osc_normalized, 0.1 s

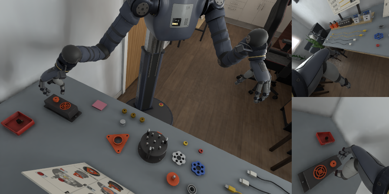R 234 -669 107, 0 -1 -100, -28 -96 1, 43, tips 15 17 124, 27 76 126, 6 76 125, -10 41 63, -22 40 56. L 580 116 240, 0 0 -100, -100 0 0, 96, tips 15 12 123, 21 -106 124, 4 -106 125, -13 -107 122, -28 -104 102. Base. Camera 875 -556 675, -62 35 -70, 38 92 13

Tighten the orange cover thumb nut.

[-0.018, 0.018, 0.079, -0.001, 0.002, 0.178, 0.11, 0.000, 0.000, 0.000, 0.000, 0.000, 0.000, 0.000, 0.000, 0.000, 0.000, 0.001, 0.008, -0.001, 0.000, 0.009, 0.000, 0.000, 0.000, 0.000, 0.000, 0.000, -1.00, 0.000, 0.000, 0.000, 0.000, 0.000, 0.000, 0.000, 0.000, 0.000, 0.000, 0.000, 0.000, 0.000, 0.000, 0.000, 0.000, 0.000, 0.000]
